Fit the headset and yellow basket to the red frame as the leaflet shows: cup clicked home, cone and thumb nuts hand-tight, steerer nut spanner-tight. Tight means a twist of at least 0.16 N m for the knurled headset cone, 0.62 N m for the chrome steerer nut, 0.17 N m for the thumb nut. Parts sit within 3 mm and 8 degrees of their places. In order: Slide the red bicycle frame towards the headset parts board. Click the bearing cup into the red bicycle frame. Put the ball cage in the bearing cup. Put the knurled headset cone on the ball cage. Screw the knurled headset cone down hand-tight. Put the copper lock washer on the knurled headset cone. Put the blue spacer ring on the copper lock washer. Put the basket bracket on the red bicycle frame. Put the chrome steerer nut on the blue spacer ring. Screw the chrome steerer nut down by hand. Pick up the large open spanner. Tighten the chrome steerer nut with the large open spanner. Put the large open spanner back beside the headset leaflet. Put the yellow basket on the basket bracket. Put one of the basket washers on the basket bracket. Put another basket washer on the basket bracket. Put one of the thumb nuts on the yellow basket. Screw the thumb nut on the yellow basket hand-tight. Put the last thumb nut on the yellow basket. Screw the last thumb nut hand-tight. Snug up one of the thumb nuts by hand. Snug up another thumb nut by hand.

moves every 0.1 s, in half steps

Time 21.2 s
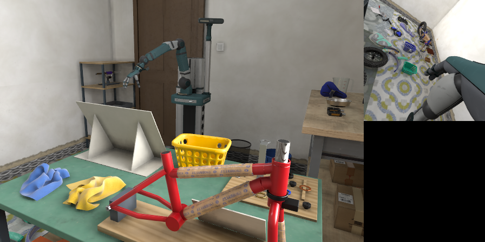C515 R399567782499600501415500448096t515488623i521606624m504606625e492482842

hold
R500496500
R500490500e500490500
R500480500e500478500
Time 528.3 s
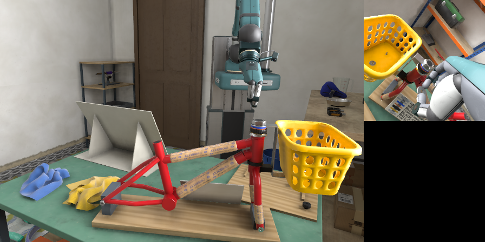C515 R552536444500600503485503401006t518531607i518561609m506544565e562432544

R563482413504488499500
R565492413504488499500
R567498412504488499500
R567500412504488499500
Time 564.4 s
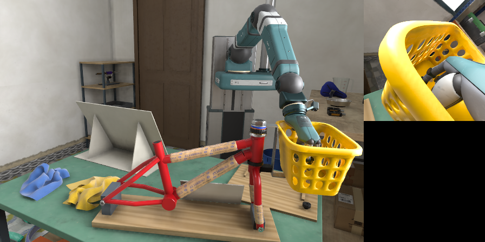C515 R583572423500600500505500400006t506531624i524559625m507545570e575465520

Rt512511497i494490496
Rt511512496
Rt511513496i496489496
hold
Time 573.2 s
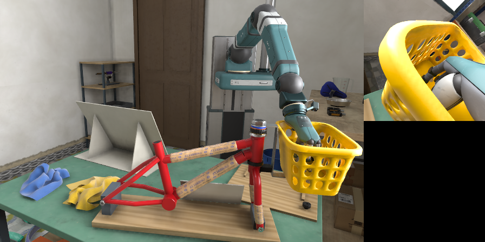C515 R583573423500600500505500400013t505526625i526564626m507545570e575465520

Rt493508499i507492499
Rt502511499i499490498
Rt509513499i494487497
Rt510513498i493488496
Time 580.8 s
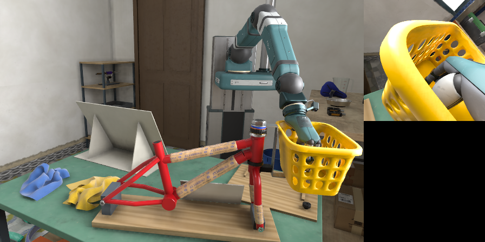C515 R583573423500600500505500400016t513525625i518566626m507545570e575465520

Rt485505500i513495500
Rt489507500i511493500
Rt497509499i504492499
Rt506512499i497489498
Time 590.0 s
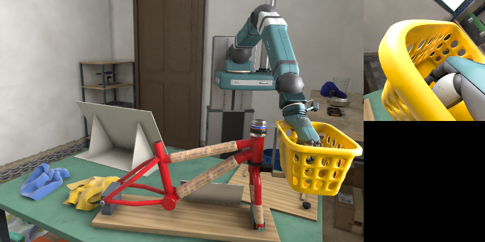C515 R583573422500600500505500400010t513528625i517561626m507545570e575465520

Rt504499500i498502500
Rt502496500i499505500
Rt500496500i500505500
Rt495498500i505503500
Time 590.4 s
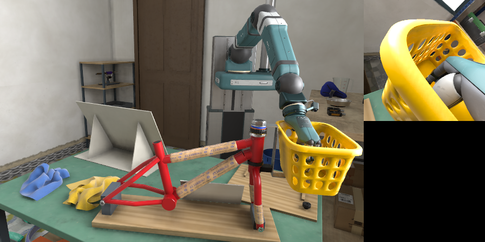C515 R583573423500600500505500400015t515525625i516566626m507545570e575465520

Rt489501500i511499500
Rt486505500i514495500
Rt489508500i511493500
Rt496509499i503491499
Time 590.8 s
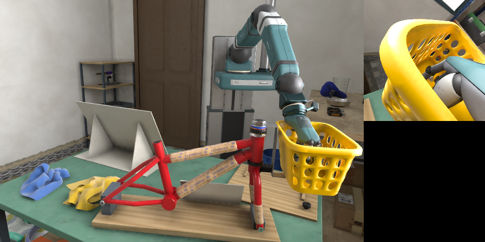C515 R583573423500600500505500400008t501530625i530561626m507545570e575465520

Rt505512499i496488498
Rt510513498i493486496
Rt511508499i494491497
Rt511508499
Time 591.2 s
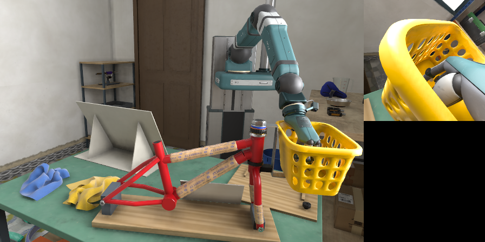C515 R583573423500600500505500400002t503533625i527556626m507545570e575465520

Ri494492496
Rt511509498
Rt512510497i494491496
Rt512511497i494490496
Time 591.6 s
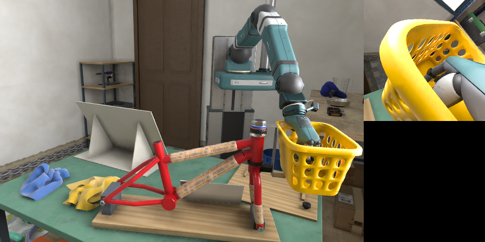C515 R583573423500600500505500400006t506531625i523559626m507545570e575465520

Rt513511496
Ri496489496
Rt510514496
Rt504500500i497501500
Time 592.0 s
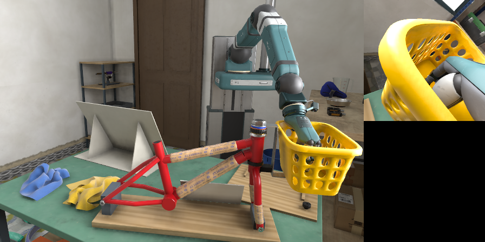C515 R583573422500600500505500400010t514528625i517562626m507545570e575465520

Rt502497500i498504500
Rt502496499i499505499
Rt498497499i503503499
Rt492500500i509500500
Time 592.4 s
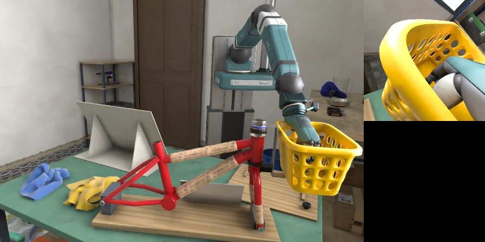C515 R583573423500600500505500400016t514524624i517566625m507545570e575465520

Rt487504500i513496500
Rt486507500i512493500
Rt493508500i507492500
Rt502511500i499490499
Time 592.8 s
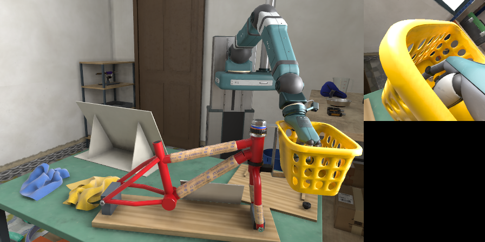C515 R583573423500600500505500400006t500531624i531559626m507545570e575465520

Rt509513499i494487497
Rt510513498i493488496
Rt511508499i494491497
Ri494491496
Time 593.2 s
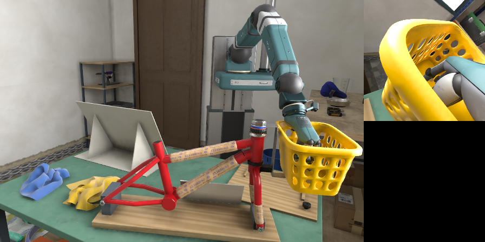C515 R583573423500600500505500400003t504533625i527557626m507545570e575465520

Rt511508498i494491496
Rt512509497i494491495
Rt512510497i494491496
Rt513511496i495490495
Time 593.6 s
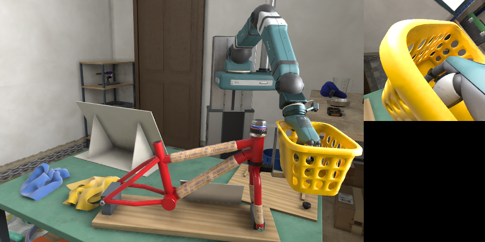C515 R583573423500600500505500400008t508530625i521560626m507545570e575465520

Rt512513496i496489496
Ri497488496
Rt509514496
Rt503498500i497502500
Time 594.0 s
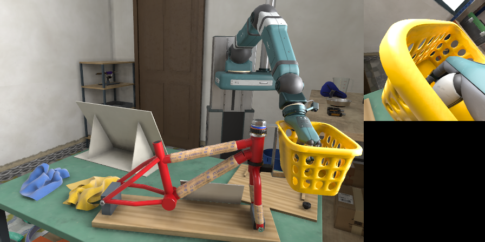C515 R583573423500600500505500400011t515528625i516562626m507545570e575465520

Rt502496500i499504500
Rt499496500i501504500
Rt493499500i506502500
Rt487503500i511498500
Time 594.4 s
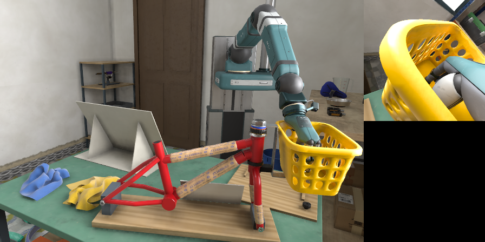C515 R583573423500600500505500400016t512525625i519566626m507545570e575465520

Rt485506500i513494500
Rt490508499i509493499
Rt499509499i502491498
Rt507512499i496488497
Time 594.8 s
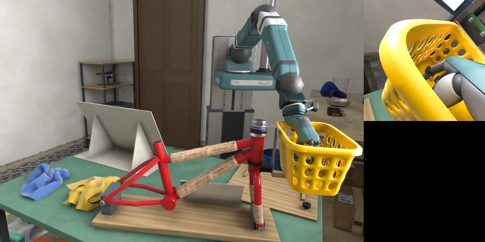C515 R583573423500600500505500400004t501533624i529558625m507545570e575465520

Rt510513498i493487496
Rt511509499i494491497
Rt511508499
hold
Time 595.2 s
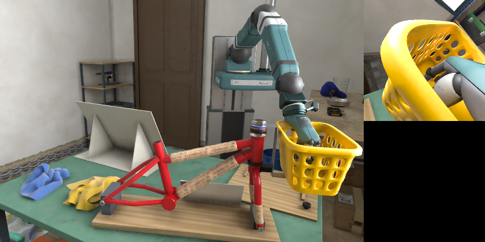C515 R583573423500600500505500400004t504532625i526557625m507545570e575465520

Ri496491497
Rt510510498
hold
Rt510511498i496490496
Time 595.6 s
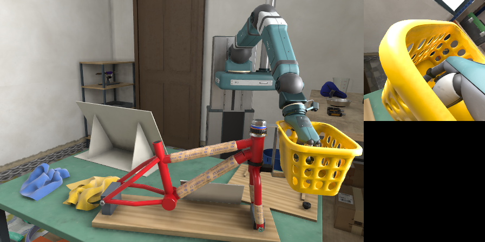C515 R583573423500600500505500400006t506530625i525558626m507545570e575465520

Ri496490496
hold
Rt505512497i498490496
Rt500505498i500497498
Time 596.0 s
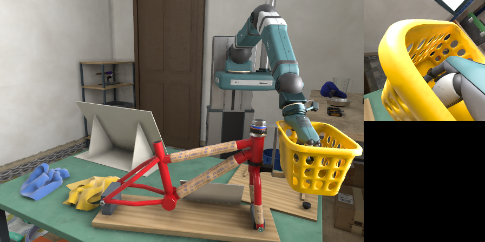C515 R583573423500600500505500400007t507530625i524560626m507545570e575465520

Rt497498499i503503499
Rt497497500i502504500
Rt501496500i499505500
Rt506496500i494505501
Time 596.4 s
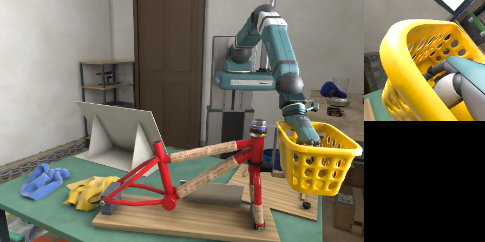C515 R583573423500600500505500400013t506527625i525564625m507545570e575465520

Rt509497500i491503500
Rt501500500i499500500
Rt500501500i500501500m500500501
Rt503500500i497502500m500499504
